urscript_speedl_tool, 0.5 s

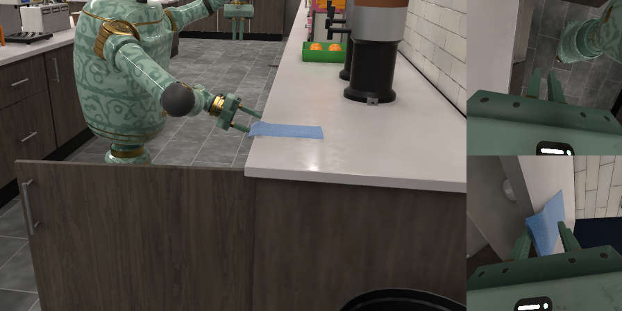R 76 484 1464, 92 37 -15, 36 -93 -6, 50. L 20 259 1860, -4 96 -29, -99 1 15, 14. Camera 1366, 0 38 93, 100 -1 0

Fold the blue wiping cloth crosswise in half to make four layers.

speedl(in_tool([-0.001, 0.014, -0.009, 0.00, 0.00, 0.00]), a=5) # right
rq_move(138) # right
speedl(in_tool([0.000, 0.000, 0.000, 0.00, 0.00, 0.00]), a=5) # left
rq_move(222) # left
